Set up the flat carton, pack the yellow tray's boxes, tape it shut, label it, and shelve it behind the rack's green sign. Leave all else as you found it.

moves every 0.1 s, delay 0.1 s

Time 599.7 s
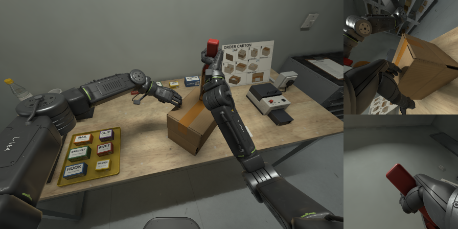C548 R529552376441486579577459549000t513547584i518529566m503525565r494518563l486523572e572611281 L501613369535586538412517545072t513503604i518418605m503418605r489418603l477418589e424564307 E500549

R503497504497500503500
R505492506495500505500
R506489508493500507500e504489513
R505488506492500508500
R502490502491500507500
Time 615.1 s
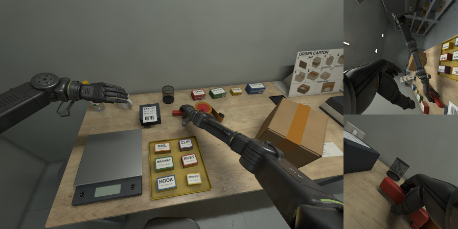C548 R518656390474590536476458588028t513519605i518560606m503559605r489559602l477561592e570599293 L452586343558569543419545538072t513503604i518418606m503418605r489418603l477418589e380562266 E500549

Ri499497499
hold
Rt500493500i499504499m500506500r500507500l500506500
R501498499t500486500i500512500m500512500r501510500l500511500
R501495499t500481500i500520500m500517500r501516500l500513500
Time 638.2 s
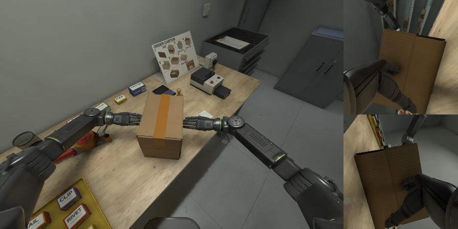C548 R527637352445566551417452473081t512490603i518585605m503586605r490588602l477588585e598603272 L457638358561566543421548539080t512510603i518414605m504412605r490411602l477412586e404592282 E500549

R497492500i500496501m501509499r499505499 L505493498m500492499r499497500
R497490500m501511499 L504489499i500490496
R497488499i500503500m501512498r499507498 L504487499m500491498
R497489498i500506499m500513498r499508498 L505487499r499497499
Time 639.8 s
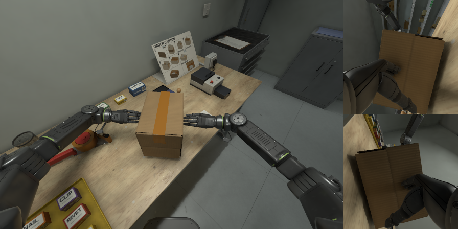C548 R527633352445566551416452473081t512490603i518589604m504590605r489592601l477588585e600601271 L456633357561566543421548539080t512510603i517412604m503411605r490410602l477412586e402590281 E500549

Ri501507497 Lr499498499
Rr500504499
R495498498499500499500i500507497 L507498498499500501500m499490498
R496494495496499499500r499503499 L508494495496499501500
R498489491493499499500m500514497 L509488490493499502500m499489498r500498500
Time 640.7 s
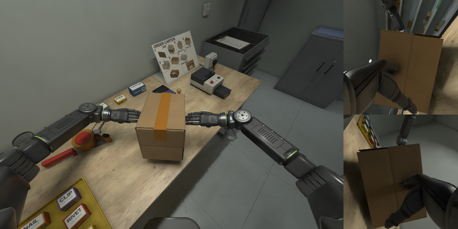C548 R530626347444573539417448480081t512490603i518590604m504590606r489592602l477588585e605597271 L458627351560574532420552529080t512510603i518411604m503410605r489409602l477412586e396586277 E500549

R505479479480498500500m499514496r500501500 L514479471480498501500
R504482479480498500500 L514482472480498501500
R503485480479498500500e510485503 L513486473480499501500
R502486481479498501500i500505498m499513496r501500500 L513487475480499501500r501499499
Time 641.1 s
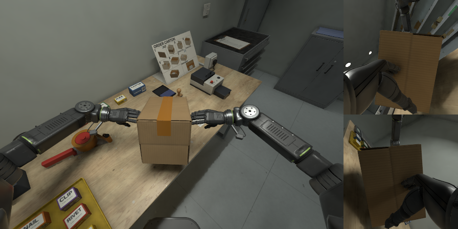C548 R533620340443579521418444490081t512490603i518590604m504590606r489592602l477588585e610591271 L461621342559579517419557515080t512510603i518411604m503411605r489410602l477412586e391582274 E500549

R502488481479498501500r501499500 L513488478480499501500
R502490482480498501500 L513489480479499501500m499489497e498490503
R501492482480498501500r500499500 L513490481479500500500
R500493484480498501500m499514496r500499500 L512492482479500499500i501489495r500500501
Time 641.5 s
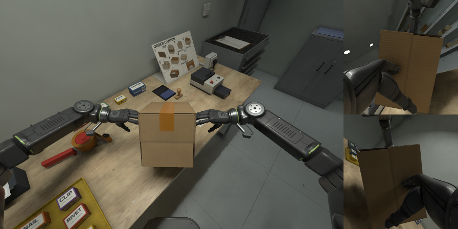C548 R535617334441581501419441502081t512490603i518589604m504589605r490591602l477588585e612588270 L464617335559581499419559501080t513510603i518412604m503411605r490409601l477412586e389579273 E500549

R500495485480499501500i500506497 L511495483480500499500
R500497487480499501500 L510497486480499499500r500501501
R499499489480499501500i500507497 L509499488480499499500m500488498
R498500491479499502500 L508499490480499498500m500489498e506509504
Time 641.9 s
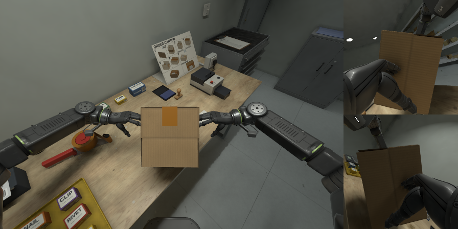C548 R536616330439577483421441514081t512490603i517588605m503588605r490590602l477588585e613587270 L466616330561577482421559486080t512510603i518410604m503410605r490410603l477412586e389579273 E500549

R496501492479500503500i500508497m499516496 L508500491480499497500e508514502
R496502492480501504500 L507501492480499496500
R495503493480502505500i501508497 L507502492480498495500
R495503493480502505500 L507503492480498495500e508516499
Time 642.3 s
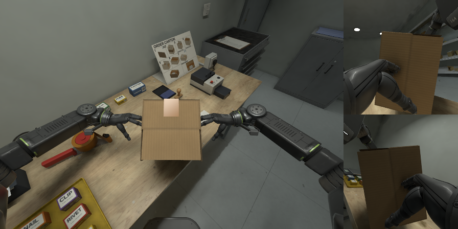C548 R537616328435568467424442529081t512490603i517589604m503589605r490590602l477588585e612589270 L466616328565568467424559471080t512510603i518410604m503410605r490410603l477412586e390583272 E500549

R494503493480502505500i501507497m500516495 L507503493480497495500
R494503492480503505500e497504501 L507504493480497495500i501491496e509520496
R494503492480503505500 L507503493480497495500i501492496e510520495
R493503493480504505500 L507503493479497495500
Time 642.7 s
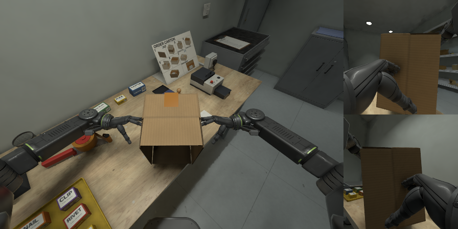C548 R536616326429554456430445546081t512490603i517591603m503591604r490590602l477588585e611590270 L467616326571555456430555455080t513510603i518409603m504410605r490410603l477412586e392588270 E500549

R493503493480504505500i502504498m500514497e495510496 L507503493479496495500i501493497m499489498e508519493
R493503494481504504500i502503499 L507503493481496496500i501494497
R493502494484503504500i502502499e494514494 L507502494484497497500i501495498e507516492
R493501495488501502500m500514497 L507501495488498498500i501497498
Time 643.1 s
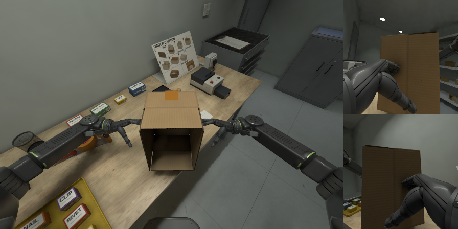C548 R536616325423540451437452561081t512490603i518593603m504590604r490590602l477588585e611593267 L468617324577540450436548440080t513510603i518407602m503410605r490410603l477412586e393593267 E500549

R493501495493500501500i501501500 Li501499499
R494500496i501500500 Li500501500m499490498
Ri500499501m499513498 Li500502501
Ri500498501 Li500504502m499488497
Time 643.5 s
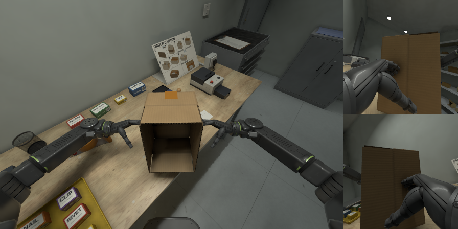C548 R535616324421536450439455565081t512490603i519592603m503590605r490590602l477588585e611594266 L468617324579536450438545435080t513510603i518409602m503412605r490410603l477412586e394595266 E500549

Ri499498501 Li500506502
Li500508503m500487497
Li500508502m500486497
Li500504502m500485497
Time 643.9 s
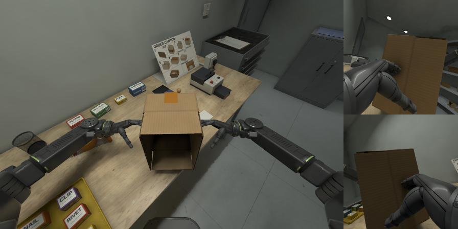C548 R535616324421536450438455565081t512490603i518590604m503589605r490590602l477588585e611594266 L468617324579536450438545435080t512510603i518416605m503413605r490411603l477412586e394595266 E500549

Rm501515497 Li500496499m500484497r500499499
R495500497500498500500 L504499497500502500500i500494499
R495500497498499501500 L504499496497501500500m500483497
R495500496494500501500e495508499 L505500496494500499500i500496499e504506498
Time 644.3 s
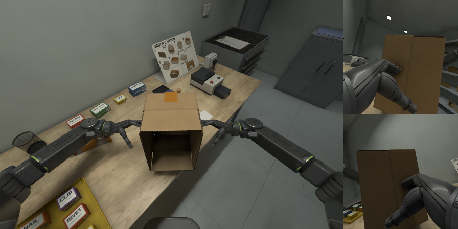C548 R535617324421535450439456565081t512490603i518590604m503590605r490590602l477588585e610594266 L468617324579535449438544435080t512511603i518414605m503413605r490410602l477412586e394595265 E500549

R495500495490501502500m501515496 L505500495490498498500m501482496
R494500494486503503500e494513491 L506501494486497497500m501482496e506513491
R493501493483504503500e494514488 L507501494483495497500m501482496e506514488
R492501493482505504500 L507501494482495496500
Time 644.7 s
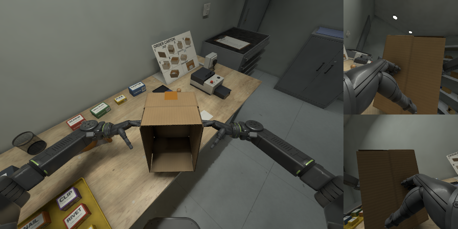C548 R535616323418526450443464574081t512490603i518590604m503592605r490590602l477588585e610597262 L469617323582526449443537426080t512510603i518411604m504411605r490410602l477412586e394598262 E500549

R490501494481505503500m501512497e494514487 L506500493482494497500m500482496e504513484
R488500495481505503500e493514488 L504500494481493497500
R486500496481504503500m501510498e491515489 L503501494481493497500m500484496e502511481
R484500497482504502500m500509499e491513491 L502501494481493497500e502510481
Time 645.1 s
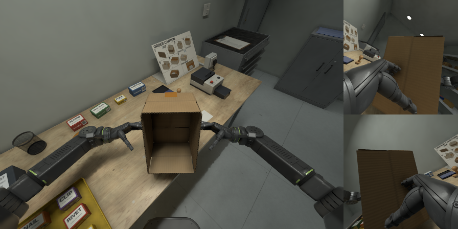C548 R533616323412513453452479585081t512490603i518590604m504593604r490590602l477588585e609601257 L468617323588513454453522415080t512510603i518411604m503404604r490410602l477412586e394600256 E500549

R484501497482503502500 L502501494481493498500m500491497e502510482
R484500498482503501500m500508499e494507497 L502501493481494498500m500496500e501507483
R484500500481502501500m500508499 L501501494481495498500m500502502e501505485
R484501501481501500500 L499501495482496498500m500509505
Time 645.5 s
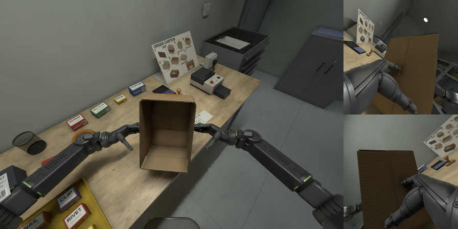C548 R530617324409502458458496590081t512490603i518590604m503592605r490590602l477588585e608603255 L467617322593502463463503407080t512510603i518411604m503390598r490410602l477412586e394603248 E500549

R483502503481500500500m501507500 L498502496482496499500m501512506e498500491
R481502505481500500500 L496503498482496499500m501515507
R480503506482500499500m501506500 L495503498481496499500m501518508e496497493
R479503506482499499500 L494503499481496499500m501519507
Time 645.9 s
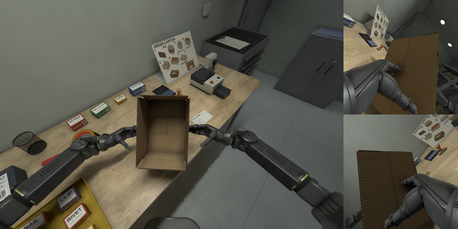C548 R525618326408494461460517590081t512490603i518590604m503592605r490590602l477588585e608602257 L464618323596494473472484405080t512510603i518411604m503395601r490410602l477412586e392601244 E500549

R479504506482499498500m501505499 L494504499481496498500m501522506
R478505506481498498500 L494506500481496498500m501520504
R477507508481498498500m501501500 L493507501482496498500m501512502
R478509509482498498500m501497502 L491508502482496498500m500502500e496495499
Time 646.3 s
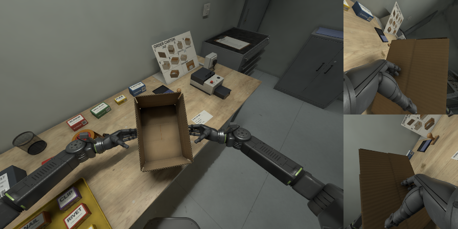C548 R520620329407489464462536585081t512490603i518590604m503599603r490590602l477588585e607601262 L461620324598489482479464409080t513510603i518411604m504420607r490410602l477412586e389598242 E500549

R480508507485498498500m501494502 L492508501484496499500m500499500
R483506505488498499500m501492503 L494507500487498499500m500496500
R488503502492498500500m501490503 L498504499492499499500m500494500
Rm501490503 Lm500492499
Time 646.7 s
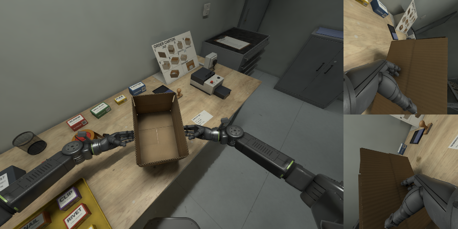C548 R516622332407486466464550579081t512490603i518590604m503596604r490590602l477588585e605600267 L457622325598486489483450415080t513510603i518410604m504421606r490410602l477412586e387596241 E500549

Rm501490503 Lm500490499
Rm501492502 Lm500488499
R496498496500498501500m501494502 Lm500488499
Rm500497501 Lm500488499
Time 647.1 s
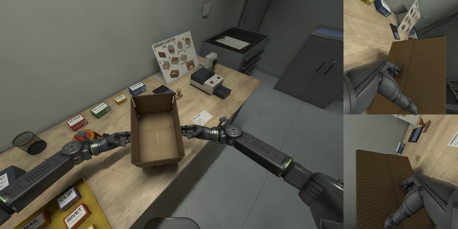C548 R515623333407486466464551578081t512490603i518590604m504585606r490590602l477588585e604600268 L457623325598486490484449415080t513510603i518411604m504413605r490410602l477412586e387596241 E500549

Rm500501501
Rm500505500
Rm500507500 Lm500501502
Rm500509500 Lm500505503
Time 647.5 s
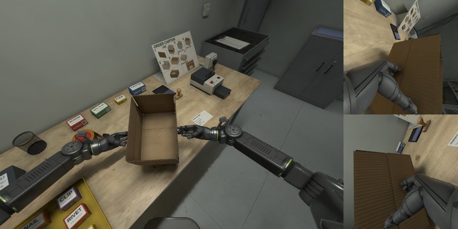C548 R515623332407486466464551578081t512490603i518590604m504582606r490590602l477588585e604600268 L457623325599486490484449415080t513510603i518411604m503401602r490410602l477412586e387596241 E500549

Rm500510500 Lm500507503
Ri500499500m500511499 Lm500510504
Rm500511499 Lm501512504
Rm500510499 Lm501512504
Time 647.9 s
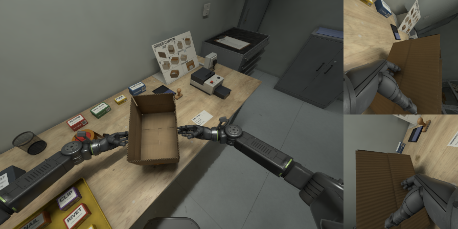C548 R515623333407486466464551578081t512490603i518588604m503589605r490590602l477588585e605600268 L457623325599486491485449415080t512510603i518411604m503405604r490410602l477412586e387596241 E500549

Ri500501500 Lm501511503
hold
Rm501498501
Rm501494502 Lm500495500
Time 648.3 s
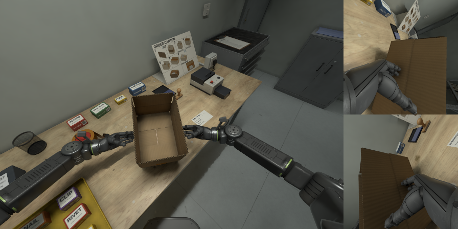C548 R515623333407487466464551578081t512490603i518590604m503600603r490590602l477588585e605600268 L457623325598486490484449415080t513510603i518411604m503420607r490410602l477412586e387596241 E500549

Rm501491503 Lm500492499
Rm501489504 Lm500490499
Rm501488504 Lm501489499
Rm500488503 Lm501488499
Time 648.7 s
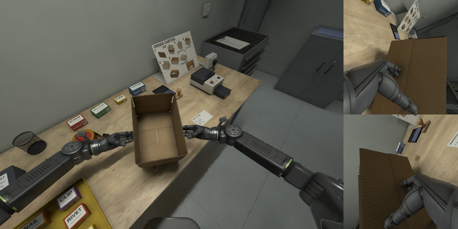C548 R515623333407487466464551578081t512490603i518589604m504594604r490590602l477588585e605600268 L457623325598486490484449415080t513510603i518411604m503417606r490410602l477412586e387596241 E500549

Rm500490502 Lm501488499
Rm500494502 Lm500490499
Lm500494500
Rm500504501 Lm500499501
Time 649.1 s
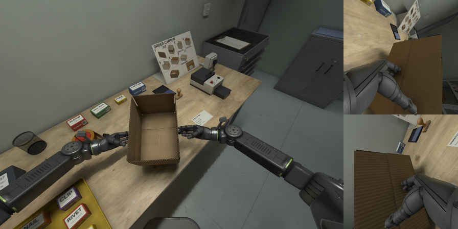C548 R515623332407486466464551578081t512490603i518589604m503581606r490590602l477588585e605600268 L457623325599486490484449415080t512510603i518411604m503402603r490410602l477412586e387596241 E500549

Rm500506500 Lm500504502
Rm500508500 Lm501508503
Rm500510500 Lm501510503
Rm500511499 Lm501512503
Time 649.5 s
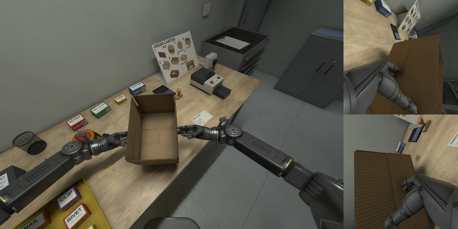C548 R515623332407486466464551578081t512490603i518589604m503582606r490590602l477588585e604600268 L457623325599486491485449415080t512510603i518411604m503401603r490410602l477412586e387596241 E500549

Rm500512499 Lm501512503
Rm500511499 Lm501511503
Rm500508499 Lm501507503
hold
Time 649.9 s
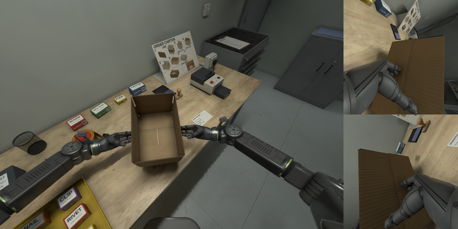C548 R515623333407487466464551578081t512490603i518589604m503597604r490590602l477588585e605600268 L457623325599486490484449415080t512510603i518411604m504417606r490410602l477412586e387596241 E500549

Rm501498501 Lm500498501
Rm501494502 Lm500494501
Rm501491503 Lm500491500
Rm501489503 Lm500490500
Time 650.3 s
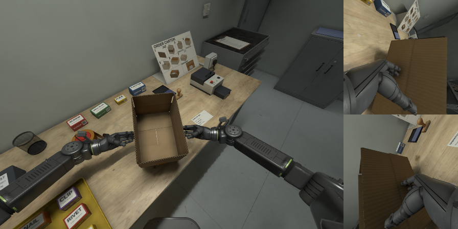C548 R515623333407487466464551578081t512490603i518589604m503599603r490590602l477588585e605600268 L457623325598486490484449415080t513510603i518411604m504419607r490410602l477412586e387596241 E500549

Rm501488504 Lm500488499
Rm500489503 Lm500487499
Rm500491503 Lm500488498
Rm500494502 Lm500491499
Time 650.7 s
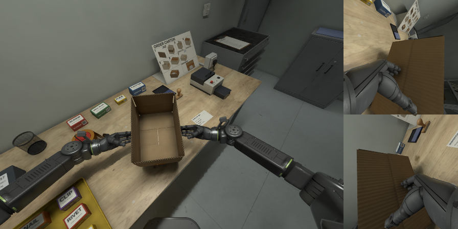C548 R515623333407487466464551578081t512490603i518589604m503585605r490590602l477588585e605600268 L457623325599486490484449415080t512510603i518411604m503407605r490410602l477412586e387596241 E500549

Rm500499502 L505498498
Rm500504501 Lm500502501
Rm500506500 Lm501506502
R496499498499498501500m500508500 L504499498499502498500m501510503
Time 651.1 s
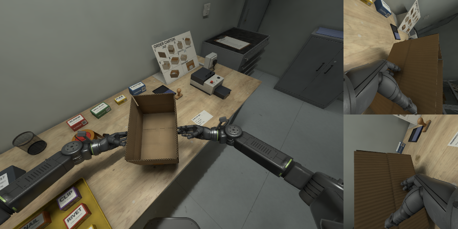C548 R515623332407486466464551578081t512490603i518589604m503581607r490590602l477588585e605600268 L457623325599486490485449415080t512510603i518411604m503400602r490410602l477412586e387596241 E500549

R493502500496497501500m500510499 L502501499497502498500m501511504
R490505503493496501500m500511499 L499504500493501497500m501512504
R486508508489494501500m500512499 L497507501489500496500m501512503
R483512511485493500500m500511499 L496511501485498495500m501511503
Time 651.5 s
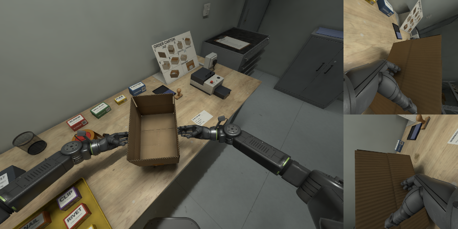C548 R514624334408484464462556573081t512490603i518589604m503587605r490590602l477588585e602600271 L455624326598484493485444419080t512510603i518411604m503410605r490410602l477412586e387595242 E500549

R482515513483492499500m500509499 L495515501483497495500
R483517512483493498500 L495517501484496495500
R486517509486494499500m501499502 L496518501487497496500m500495501
R489516505489496499500m501494503 L498517501490498496500m500493500
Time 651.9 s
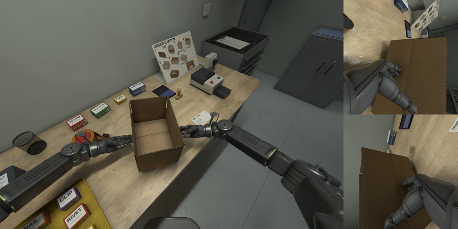C548 R510630339410480462460570560081t512490603i518589604m503601602r490590602l477588585e595601278 L453630327598480501486431429080t513510603i518411604m504419606r490410602l477412586e387595242 E500549

R492514501m501491504 L500515500m500491500
R494512499497498501500m501488504 L503514499m500490499
R495510497m501486504 L504512498m500489499
R496508496m500487503e491503504 L505510498m500488499
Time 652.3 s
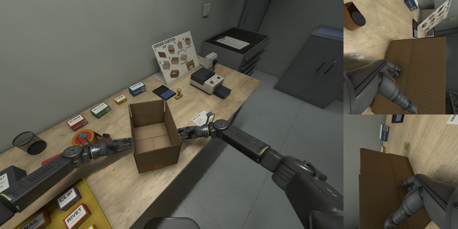C548 R509635340410480462460573555081t512490603i518589604m504594605r490590602l477588585e591602280 L451635327598478503486427433080t513510603i518411604m504416606r490410602l477412586e388597243 E500549

Rm499490502 Lm500488499
L505502499
R495499496 Lm499490499
Rm499502501 Lm498489498
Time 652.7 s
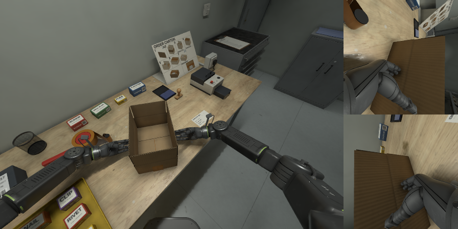C548 R509637340410479462460573555081t512490603i518589604m504582606r490590602l477588585e591602281 L451636327598478503486427433080t513510603i518411604m505413606r490410602l477412586e389598243 E500549

Rm499504501
Rm499506501 Lm498488498
Rm499508500 Lm498487498
Rm499509500 Lm497487498
Rm499510500
Rm499511500 Lm497487497
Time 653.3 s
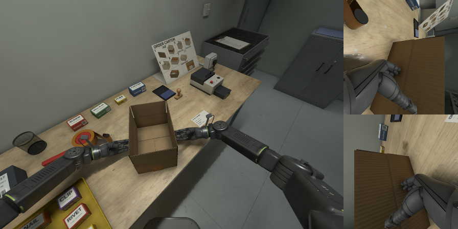C548 R509637340410479462460573555081t512490603i518589604m503584606r490590602l477588585e590602281 L451636327598478503486427433080t512510603i518411604m504412606r490410602l477412586e389598243 E500549

Rm499511499 Lm497487497
Rm499511499
Rm500511499 Lm497487497
Rm500512499
hold
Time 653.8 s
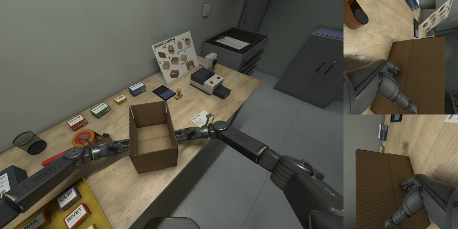C548 R509637340410480462460573555081t512490603i518589604m504586606r490590602l477588585e590602281 L451636327598479503486427433080t512510603i518411604m503410605r490410602l477412586e389598243 E500549

Rm499513498
Rm499513498 Lm498488498
Rm499514498
Rm499514497
Rm499515497
Rt500508501i500497501m499504499r500496500l500497502 Lm498489498
R495499498t500509501i500491501m499494500r500490500l500493504 L503500500
R497499498t500509501i500488501m500490500r500488500l500491505 L501500499
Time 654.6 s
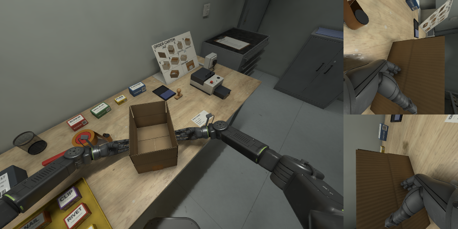C548 R509636340410480462460573555078t512496604i518586605m504586605r490586602l477586587e590602281 L451636327598479503486427433080t512510603i518411604m503410605r490410602l477412586e389598243 E500549

R502498499t500506500i500495500m500494500r500495500l500496502 L498500498
R508496499t500503500i500497500m500495500r500496500l500496502 L493498497m499493498
R516491501t500508500i500498500m500499500 L485492495m500501500e498498494
R522485502t500501500i500498500m500498500l500498501 L479485495501501500500m501508502
